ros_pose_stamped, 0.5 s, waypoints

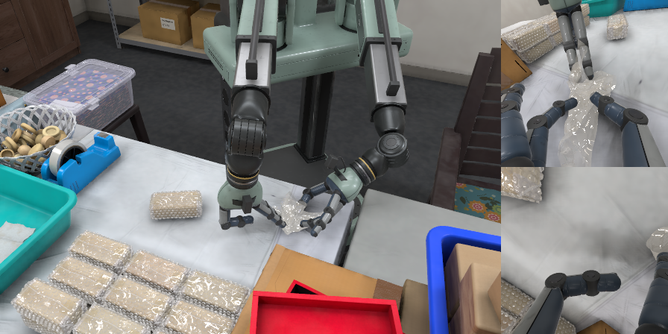R 548 -442 19, 0 -12 -99, 3 99 -12, 56, tips 0 28 106, 12 101 131, -12 102 129. L 553 -289 21, 1 -89 -46, -96 13 -26, 53, tips 0 17 145, 12 -90 139, -12 -18 146. Camera 1093 -623 692, -71 28 -65, 37 93 -1
right_pose: {position: {x: 0.5481, y: -0.4420, z: 0.0189}, orientation: {x: 0.013, y: 0.998, z: -0.059, w: 0.001}}
right_gripper: {position: 0.0565}
right_thumb: {thumb_x: 0.0000, thumb_y: 0.0280, thumb_z: 0.1061}
right_index: {index_x: 0.0115, index_y: 0.1009, index_z: 0.1306}
right_middle: {middle_x: -0.0115, middle_y: 0.1023, middle_z: 0.1294}
left_pose: {position: {x: 0.5533, y: -0.2894, z: 0.0208}, orientation: {x: 0.511, y: -0.685, z: 0.419, w: 0.306}}
left_gripper: {position: 0.0531}
left_thumb: {thumb_x: 0.0000, thumb_y: 0.0166, thumb_z: 0.1448}
left_index: {index_x: 0.0115, index_y: -0.0895, index_z: 0.1387}
left_middle: {middle_x: -0.0115, middle_y: -0.0177, middle_z: 0.1464}

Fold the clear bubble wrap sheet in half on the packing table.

right_pose: {position: {x: 0.5476, y: -0.4527, z: 0.0103}, orientation: {x: 0.013, y: 0.997, z: -0.074, w: 0.001}}
right_gripper: {position: 0.0543}
right_thumb: {thumb_x: 0.0000, thumb_y: 0.0279, thumb_z: 0.1061}
right_index: {index_x: 0.0115, index_y: 0.0987, index_z: 0.1317}
right_middle: {middle_x: -0.0115, middle_y: 0.0987, middle_z: 0.1317}
left_pose: {position: {x: 0.5539, y: -0.2895, z: 0.0164}, orientation: {x: 0.513, y: -0.686, z: 0.416, w: 0.307}}
left_gripper: {position: 0.0543}
left_thumb: {thumb_x: 0.0000, thumb_y: 0.0177, thumb_z: 0.1453}
left_index: {index_x: 0.0115, index_y: -0.0897, index_z: 0.1385}
left_middle: {middle_x: -0.0115, middle_y: -0.0167, middle_z: 0.1465}
